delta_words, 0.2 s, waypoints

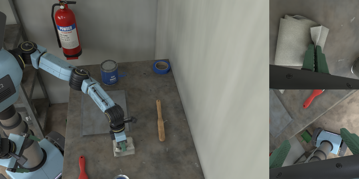R -412 914 538, 28 89 36, -26 43 -86, 110. L -68 1135 702, 17 95 -26, 21 -29 -93, 4. Camera 1158, -1 72 70, 100 1 0

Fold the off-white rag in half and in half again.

R right 0 L up 3 near 7 tipnear 1 tipright 1 close 2
